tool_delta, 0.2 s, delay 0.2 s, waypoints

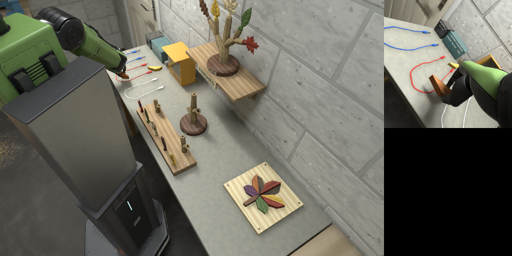R -417 905 1183, 16 98 -12, 67 -2 75, 11, tips 15 29 124, 15 65 125, 7 45 63, -10 42 56. Base. Camera 986, 0 77 64, 100 0 0

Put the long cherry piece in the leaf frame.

R477464484495495480489t501511497i502490498m500500500r499501500 B500500500
